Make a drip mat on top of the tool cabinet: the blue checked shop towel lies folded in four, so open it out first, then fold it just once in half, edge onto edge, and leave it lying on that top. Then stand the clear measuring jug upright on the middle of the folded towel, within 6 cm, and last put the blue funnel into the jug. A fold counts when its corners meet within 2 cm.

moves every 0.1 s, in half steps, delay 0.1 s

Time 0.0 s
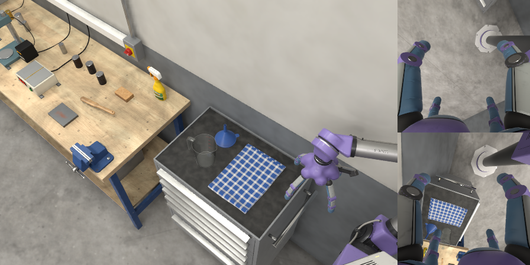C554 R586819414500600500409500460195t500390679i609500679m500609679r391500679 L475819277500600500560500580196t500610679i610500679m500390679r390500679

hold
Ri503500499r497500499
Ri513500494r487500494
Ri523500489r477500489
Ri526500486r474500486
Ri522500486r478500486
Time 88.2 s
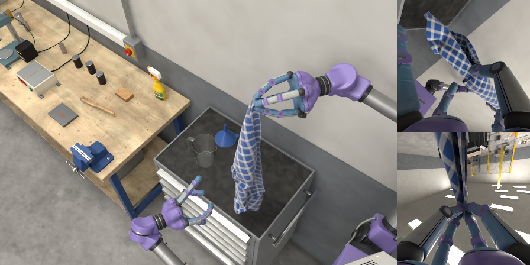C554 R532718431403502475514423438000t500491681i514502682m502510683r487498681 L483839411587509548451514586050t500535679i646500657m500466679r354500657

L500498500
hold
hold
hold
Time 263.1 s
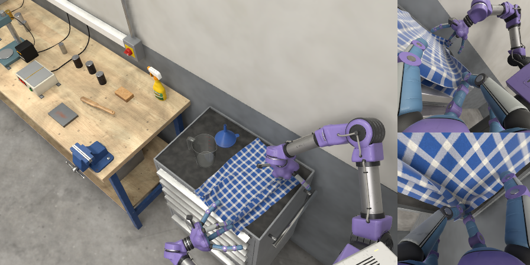C554 R582901474535592520570460560000t500491681i615500677m502507682r385500677 L506902411592486538487401496000t500507680i615500677m489498680r384500677

R499500488 L491500491
R499502487 L491500491
R499502487 L491500491502502501500
R499500488 L493500492
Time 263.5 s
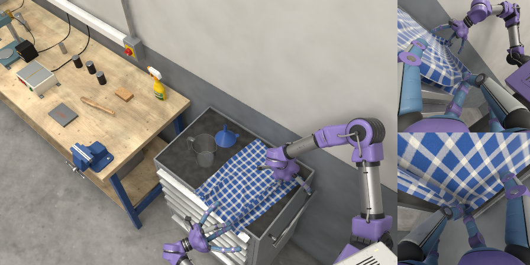C554 R582902471535592520570460560000t500491681i615500677m502507682r385500677 L504902409592486537487401495000t500507680i615500677m489498680r384500677

R499500493 L495500496
hold
hold
hold
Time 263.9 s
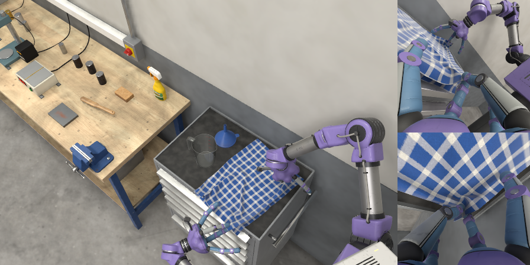C554 R582902470535592520570460560000t500491681i615500677m502507682r385500677 L503902408592486536487401495000t500507680i615500677m489498680r384500677

hold
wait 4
R505506498501500503500 L503502499500502500500
R509512495502500505500 L505506498
R510516493504500506500 L508508497499502502500
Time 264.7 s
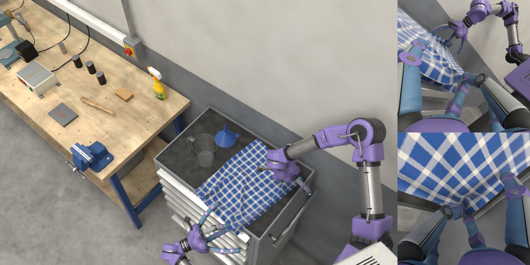C554 R583902470534592521570461560000t500491681i615500677m502507682r385500677 L503902408592486536487401495000t500507680i615500677m489498680r384500677

R507514494504500506500t500517490i501500499m498475486r499500499 L508508497t500485491m508520489
R504510495503500503500t500510493i508500496m498484491r492500496 L505504498499500502500t500493494i508500496m508512493r492500496
Rt500492498i519500490m498507499r481500489 Lt500508498i517500491m508493499r481500490
Rt500487497i521500488m498515498r480500488 Lt500512498i526500484m510481499r477500486
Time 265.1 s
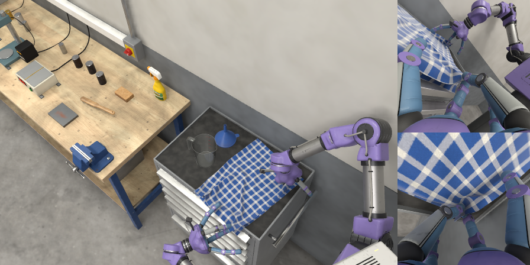C554 R584905469530593523571462559000t500490681i619500675m502506682r381500675 L505904408593488535488401496000t500508680i619500675m489499679r380500675

Rt500484498i516500489m498520497r484500489 L498500499t500518500i518500489m512473500r480500486
Ri512500491m499522498r487500490 Lt500516500i514500490m510471498r488500490
Rt500495500i510500491m500511499r491500493 Lt500508501i508500494m503486501r490500492
Lt500501500m500497501r492500493
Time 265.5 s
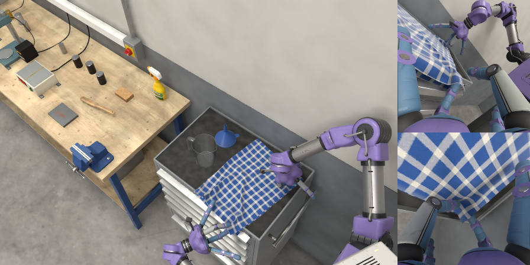C554 R584905469530592523571462559032t500474679i641500662m500525679r360500662 L505904408593488535488401496034t500527679i643500661m501474677r360500663

Rm500499500r497500498 Lt500498500r496500496
Rt500502499i503500497m500497499r498500499
Rt500506498i502500498m500492497r503500503
Rt500509496i498500502m500488494r508500506
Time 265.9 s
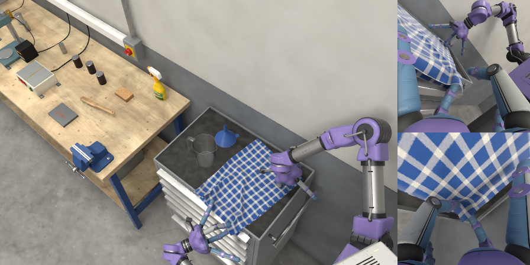C554 R584905469530592523571462559031t500475678i641500662m500525678r355500658 L505904408593488535488401496033t500526679i645500659m500474679r355500658

Rt500507497i494500505
Rt500495502i508500493m500506503r496500496
Ri508500493r492500494
Ri508500493r493500495
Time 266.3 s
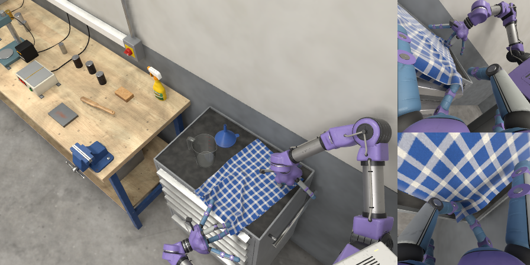C554 R584905469530592523571462559021t500478677i641500662m500519676r359500661 L505904408593488535488401496033t500526679i645500659m500474679r354500658

Rr497500498
hold
hold
R498492499 L489502491498498499500
R496484498 L479502479496498498500
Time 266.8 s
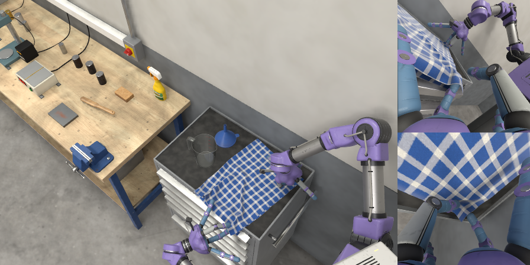C554 R584905469530592523571462559031t500474679i646500658m500525679r354500658 L505904408593488535488401496033t500526679i645500659m500474679r354500658

R495480498 L471502472495498498500
R495482498 L470498473494498499500
R495482498502500501500 L467494472496498500500
R495480498 L462488467495498502500
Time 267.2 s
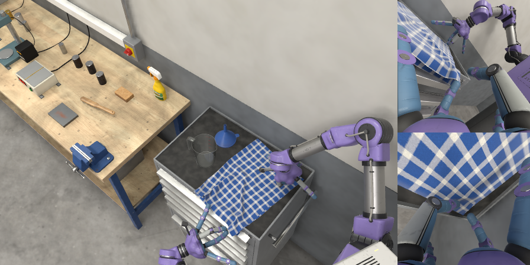C554 R583901469530593523571462559031t500474679i646500658m500525679r354500658 L499904403592488537488401499033t500526679i645500659m500474679r354500658

R495480498 L457480465495496502500
R495482498499500502500 L454476466494496504500
R497484497 L460478471494498504500
R498488499 L472484479
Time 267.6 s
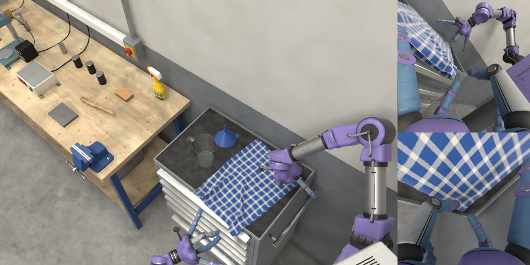C554 R582897468529593524572462559031t500474679i646500658m500525679r354500658 L490900396591492540490401503033t500526679i645500659m500474679r354500658

R498494499 L485490489499500502500
hold
R500500500
hold
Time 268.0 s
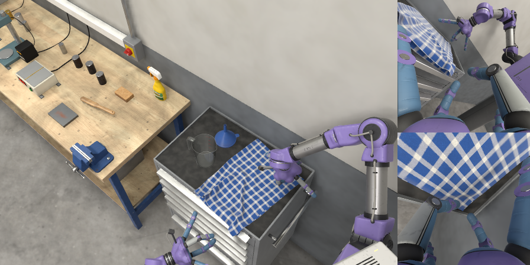C554 R581896468529593523572463559031t500474679i646500658m500525679r354500658 L486898393591494541492400505033t500526679i645500659m500474679r354500658

hold
R488510497499498502500
R478520495500498504500
R478526495500498504500
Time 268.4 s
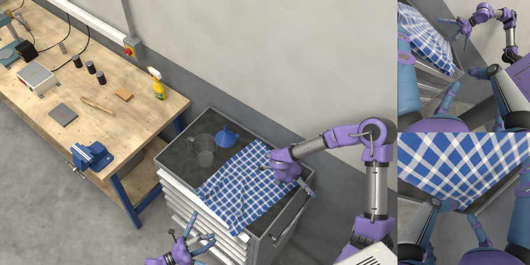C554 R580896467528593523572463559031t500474679i646500658m500525679r354500658 L487898393591494541491400505033t500526679i645500659m500474679r354500658

R485528495
R492528499498500499500
R496526498499502497500
R500516500
